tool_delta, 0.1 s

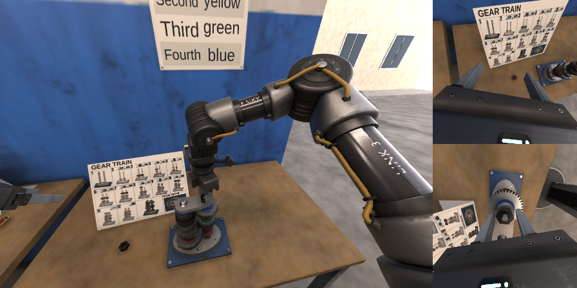R -39 404 339, 0 100 0, 50 0 -87, 46. L -493 333 284, 15 77 63, 97 0 -22, 88. Base. Head -11 30. Camera 1449, 0 50 87, 100 0 0

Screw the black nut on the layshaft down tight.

R501501500501499443500 L500500500500500500500 B500500500
